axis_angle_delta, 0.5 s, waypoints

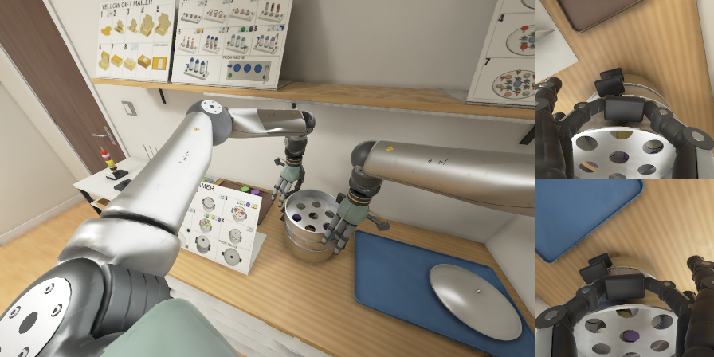R 581 64 193, -1 0 -100, -96 28 1, 42, tips 0 -31 144, 23 77 145, 0 29 146, -23 77 145. L 652 308 195, 0 0 -100, 96 -28 0, 42, tips 0 30 145, 23 -78 145, 0 -29 146, -23 -79 145. Base. Head 36 35. Camera 131 53 682, 66 47 -58, 58 -81 0

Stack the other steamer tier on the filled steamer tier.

right position: 4.3 -0.4 0.0; rotation: 0.00 -0.01 1.00 14.3; gripper: 2.7; thumb: 0.0 2.1 -0.6; index: 0.0 0.0 0.0; middle: 0.0 -3.2 -1.2; ring: 0.0 0.0 0.0
left position: -2.2 0.5 0.2; rotation: -0.01 0.01 1.00 14.4; gripper: 2.7; thumb: 0.0 -2.2 -0.7; index: 0.0 0.0 -0.1; middle: 0.0 3.2 -1.2; ring: 0.0 0.0 0.0
base: 0.0 0.0 0.0
head: -0.1 0.0
